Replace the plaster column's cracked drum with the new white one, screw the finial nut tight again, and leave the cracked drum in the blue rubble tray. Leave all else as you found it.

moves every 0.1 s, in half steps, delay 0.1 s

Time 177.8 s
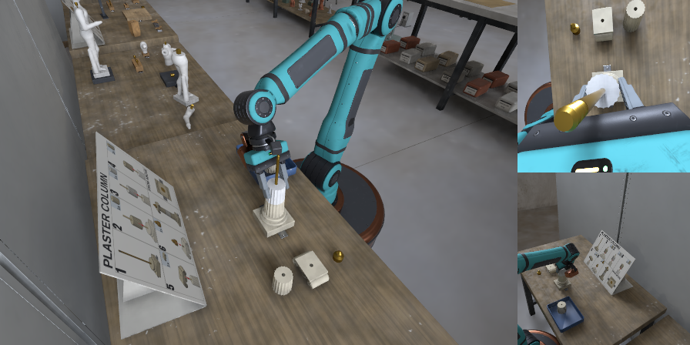C543 R519649388527588462418500443052

R502498501
hold
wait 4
R502498501500500500520
hold
hold
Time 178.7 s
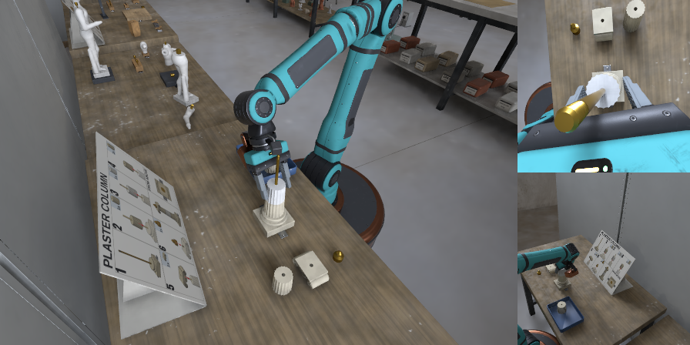C543 R519649388527588462418500443072

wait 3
R499496502
R500490503
R500482503
R500474503
R499466502
R499458502
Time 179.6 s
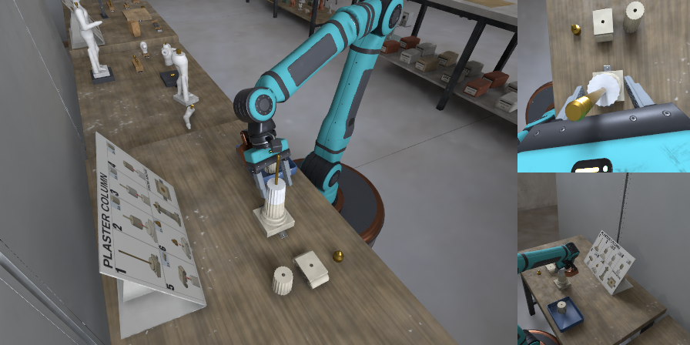C543 R519646388527588462418500443072

R499450504
R501444506
R499436504500498500500
R500432503502498501500
R500426500
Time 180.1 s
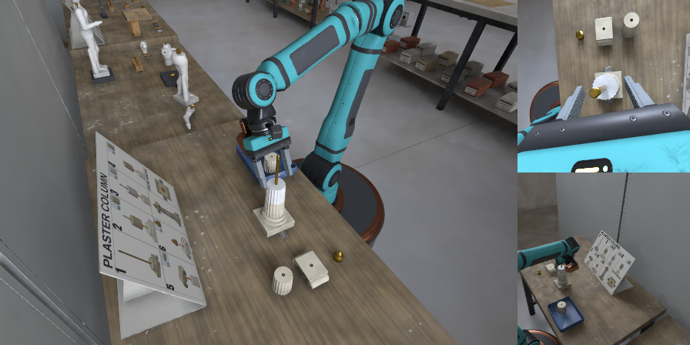C543 R518636388527588462418500442072

R500424500502498501500
R502422501
R500420503502496501500
R500420503
R499422502502496501500
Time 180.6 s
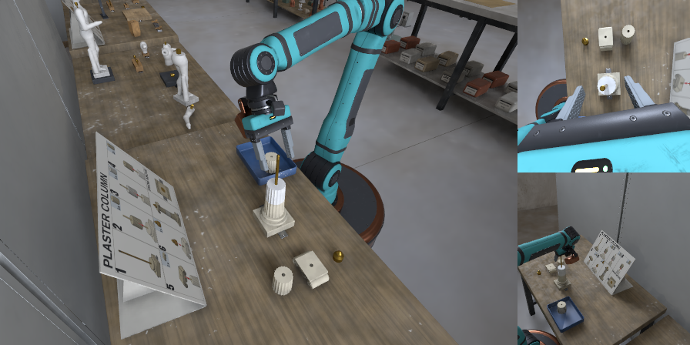C543 R518620388527589464419500441072

R502430494503494502500
R503440482505492504500
R506456465506486505500
R509470446505482506500
R509488428507474508500
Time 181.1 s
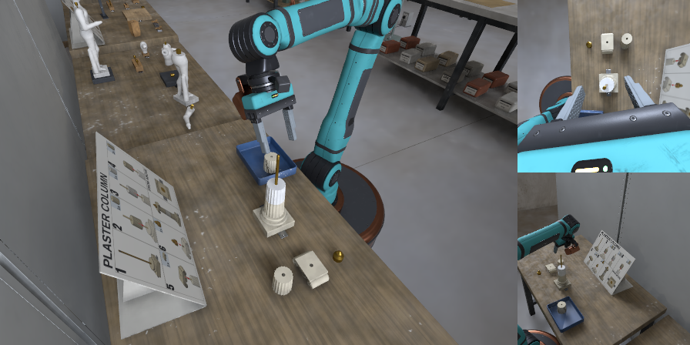C543 R518607385526591468423500436072

R513498414507470511500
R514506405509468511500
R514510401510466513500
R516510402509466513500
R515512402510466512500
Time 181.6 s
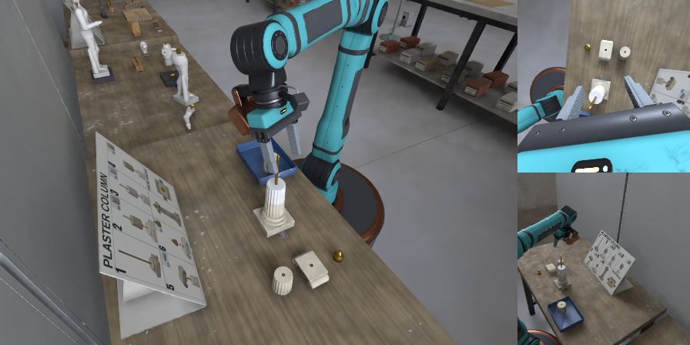C543 R520607366525595480439499421072

R514514408508466511500
R510520417508466512500
R505532430505466513500
R504546444504464512500
R502560462503462512500
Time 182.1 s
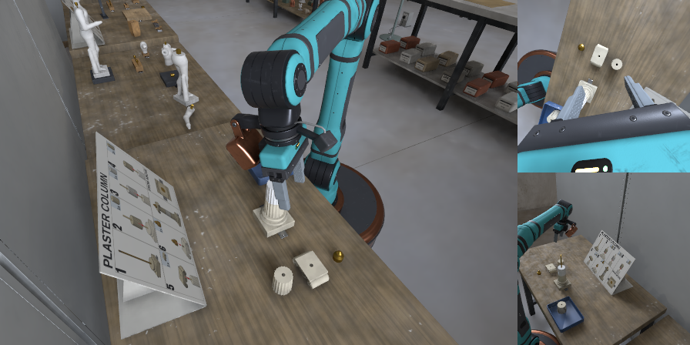C543 R522612348519598492460500408072

R501570476501462513500
R501576483500462513500
R498580486499460513500
R497582486501460512500
R498584486500460512500
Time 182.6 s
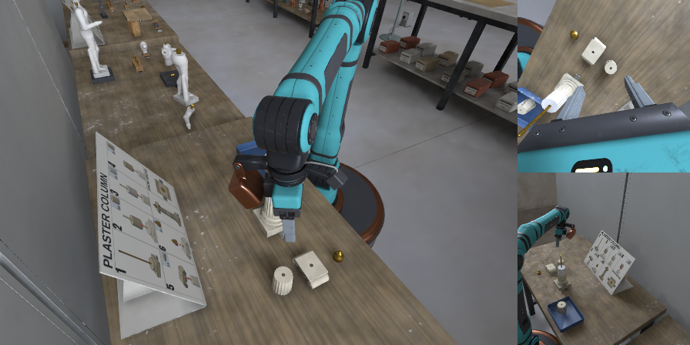C543 R522628342512599497488499401072

R499584488499460512500
R500582488498460512500
R496580490500462512500
R497578488501466510500
R495572489501472508500
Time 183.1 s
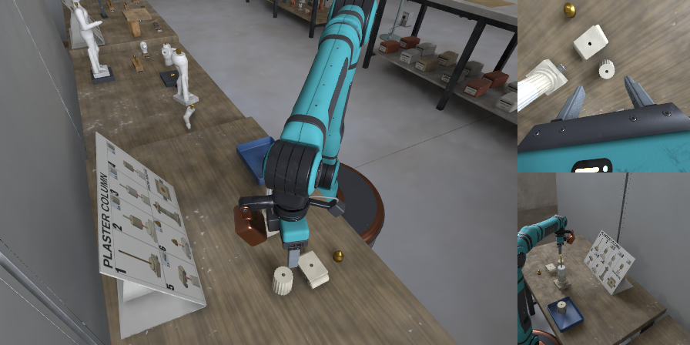C543 R522646339504600500517499401072

R496566491501478506500
R495554497499484504500
R496546501
R499542504
R499540504
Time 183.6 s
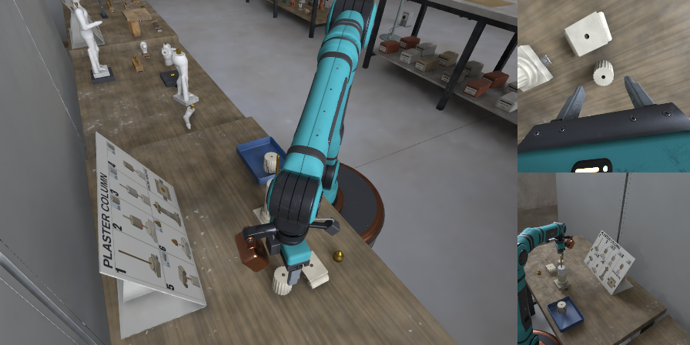C543 R521659338500600501530501405072

R501540504
R501538503499500502500
R501538503
R501536503
R499534502
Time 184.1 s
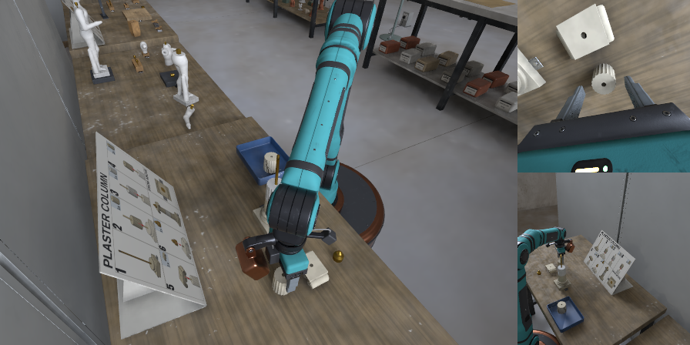C543 R521667338500600501530501405072

R500526500
R500518500
R501512503
hold
hold
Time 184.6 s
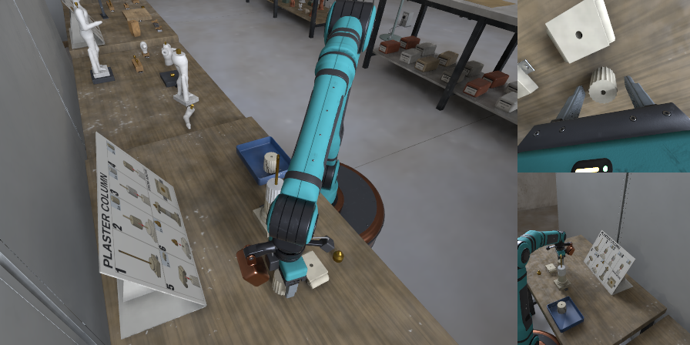C543 R521673338500600501530501405072

R499498502
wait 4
R499496502
hold
hold
R499498504500500500496
hold
R497498503500500500496
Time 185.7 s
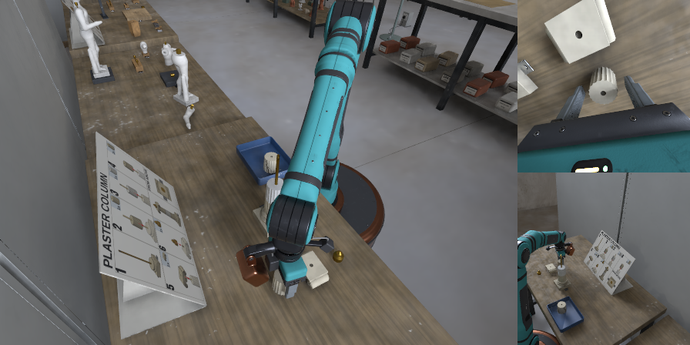C543 R521673338500600501530501405068

hold
R499496502
hold
R501496503498500499496
hold
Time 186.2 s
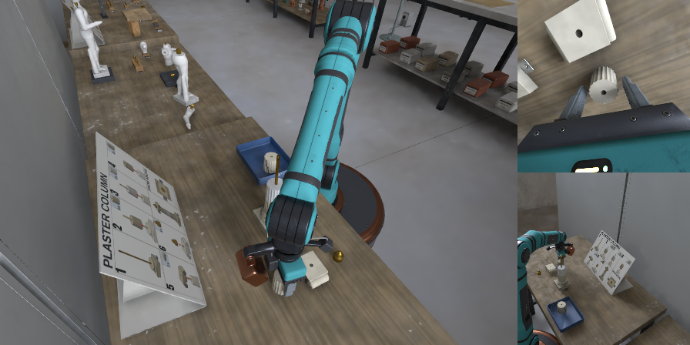C543 R521673338500600501530501405061

R499498502500500500496
R499498502500500500500
hold
hold
R499496502500500500496
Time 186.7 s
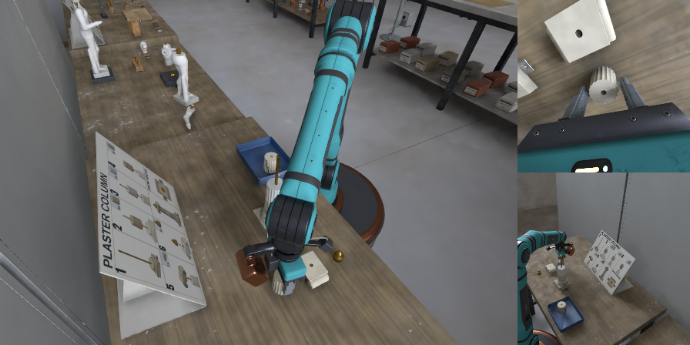C543 R521673338500600500530500405057

hold
R499498502500500500496
R501498503
R501498503500500500496
hold
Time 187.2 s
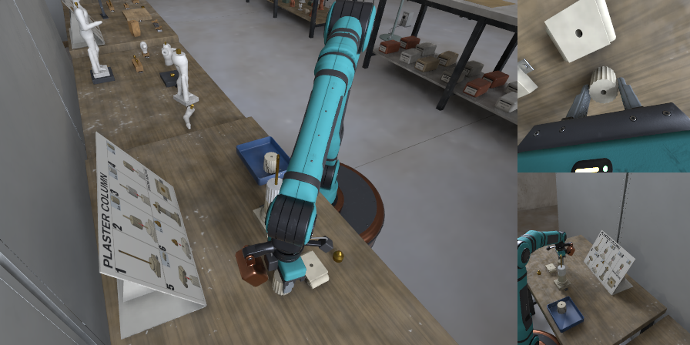C543 R521673338500600501530501405046

R499498502500500500496
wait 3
R501494503
R501490503
R501484503
R501476503
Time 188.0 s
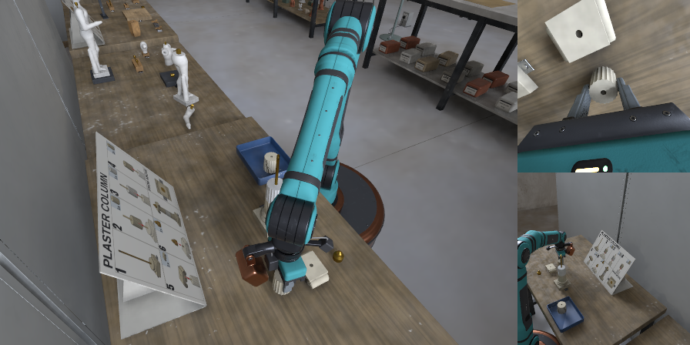C543 R521672338500600501530501405046

R501466504
R501454504
R498440506
R498428506
R500416508
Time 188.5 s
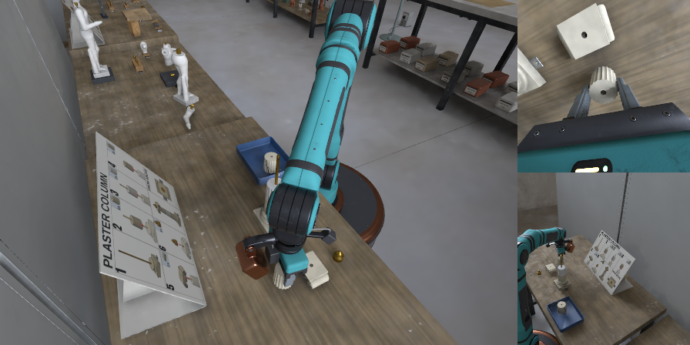C543 R521663338500600500530500405046

R499408510
R499400510
R497396510
R499392510
R501390511
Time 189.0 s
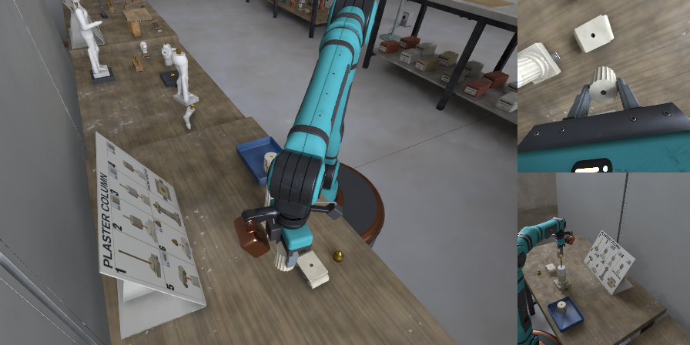C543 R520643340500600501530501405046

R503388511
R503390511
R502394513
R502398515
R501398517
